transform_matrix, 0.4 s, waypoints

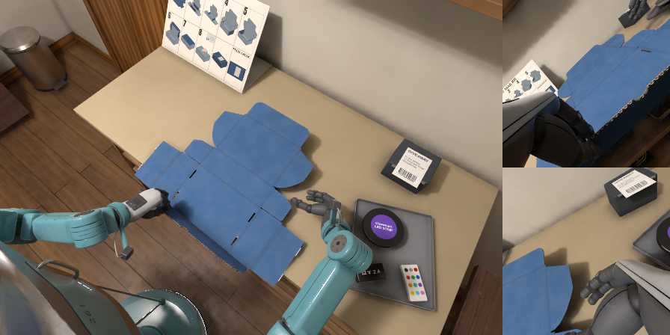R 635 -208 97, 4 90 -44, 81 -28 -51, 52, tips 15 13 124, 21 80 126, 4 80 125. L 389 93 42, 25 0 -97, -97 0 -25, 0, tips 16 -41 124, 22 -52 125, 4 -53 125. Base. Camera 293 -288 833, 39 29 -87, 61 -79 1
right matrix: 0.578 0.815 0.041 0.635 0.334 -0.282 0.899 -0.208 0.744 -0.506 -0.436 0.097; gripper: 0.052; thumb: 0.015 0.013 0.124; index: 0.021 0.080 0.126; middle: 0.004 0.080 0.125
left matrix: -0.004 -0.968 0.250 0.389 -1.000 0.004 -0.003 0.093 0.002 -0.250 -0.968 0.042; gripper: 0.000; thumb: 0.016 -0.041 0.124; index: 0.022 -0.052 0.125; middle: 0.004 -0.053 0.125
base: 0.000 0.000 0.000

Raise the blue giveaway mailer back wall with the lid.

right matrix: 0.790 0.561 0.248 0.660 -0.007 -0.395 0.918 -0.218 0.613 -0.728 -0.309 0.066; index: 0.021 0.080 0.125
left matrix: -0.006 -0.970 0.245 0.389 -1.000 0.006 -0.003 0.093 0.001 -0.245 -0.970 0.040; thumb: 0.020 -0.077 0.103; index: 0.019 -0.029 0.112; middle: 0.005 -0.042 0.118
